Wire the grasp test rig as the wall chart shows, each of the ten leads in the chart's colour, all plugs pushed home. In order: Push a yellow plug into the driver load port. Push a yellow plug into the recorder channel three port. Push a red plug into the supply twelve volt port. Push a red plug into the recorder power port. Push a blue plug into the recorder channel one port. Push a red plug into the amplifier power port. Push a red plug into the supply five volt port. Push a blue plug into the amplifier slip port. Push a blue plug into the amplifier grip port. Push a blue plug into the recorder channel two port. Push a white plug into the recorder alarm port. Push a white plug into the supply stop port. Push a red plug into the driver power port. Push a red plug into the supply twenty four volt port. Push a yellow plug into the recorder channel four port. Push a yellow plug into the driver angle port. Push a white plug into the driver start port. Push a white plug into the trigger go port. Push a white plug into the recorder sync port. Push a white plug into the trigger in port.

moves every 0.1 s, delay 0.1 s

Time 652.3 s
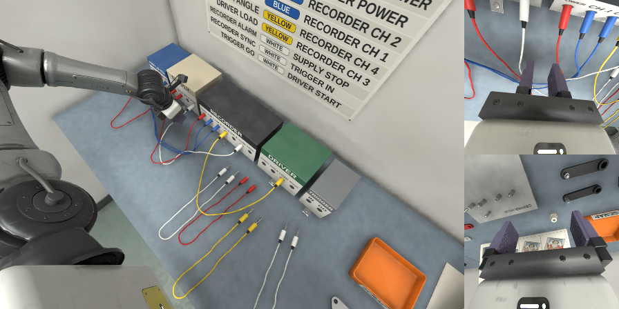C562 R609643183503600499435503576094e582581107 L453651367519597516571498430024e379565333 E550562

L529500470499501501500
L528500470
L527499470500502500500
L528499470
L529499470499501500500
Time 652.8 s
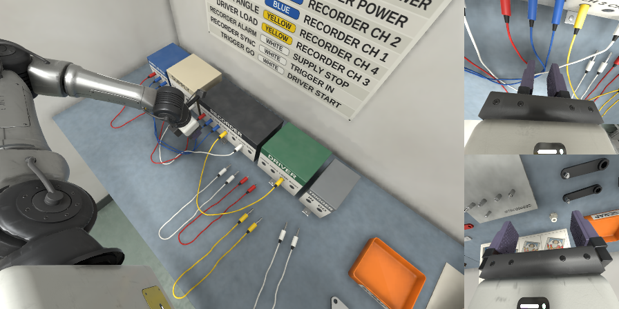C562 R609643183503600499435503576094e582581107 L468651350519597515570498428024e385575337 E550562

L530500470499501500500
L529502471500501500500
L529504471500501501500e528526511
L529505471
L530505471500501500500
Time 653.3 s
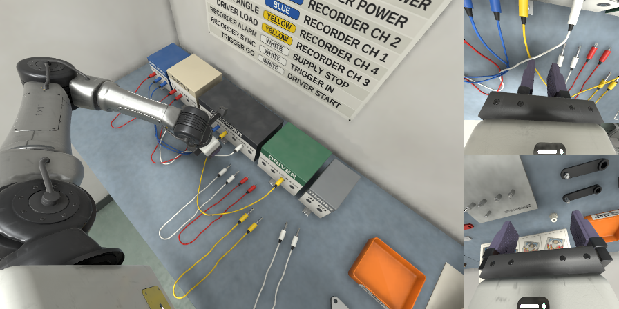C562 R610643183503600499435503576094e582581107 L485652334518597515569498427024e399590343 E550562

L529505471499502500500
L529504472
L530505472500501500500
L530505472500501500500e540526501
L528505474499501500500
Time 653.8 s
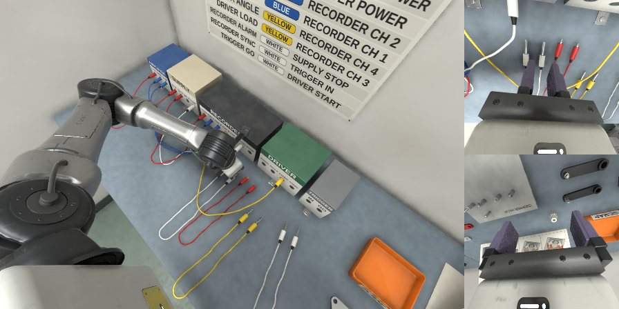C562 R609643183503600498435503576094e582582107 L501655318518597513567498426024e419606345 E550562

L525504477499501501500
L522503479500501501500
L518504484500501500500
L512505489
L506506494
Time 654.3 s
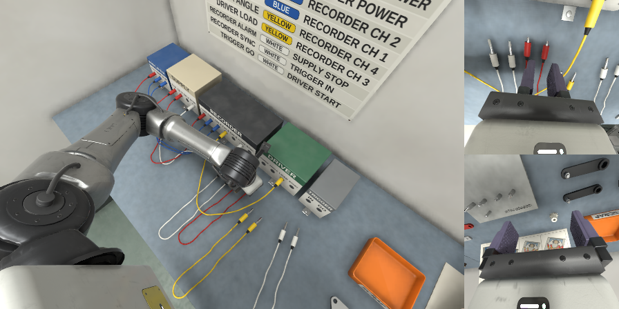C562 R609643183503600499435503576094e582581107 L512657308518598512566498425024e434614343 E550562

L503507497
L501508499
L500508500
L500505500
hold
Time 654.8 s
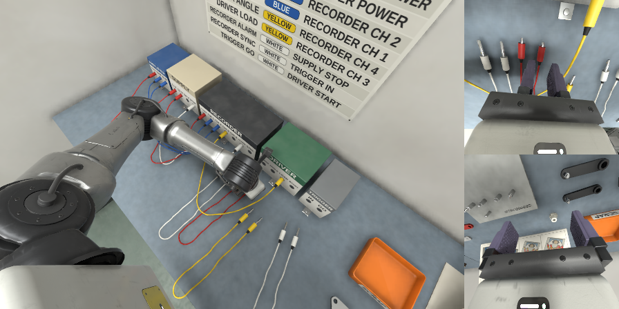C562 R609643183503600499435503576094e582581107 L513661308518598512566498425024e435616342 E550562

hold
L500504501
L500508501
L500510500
L500510500
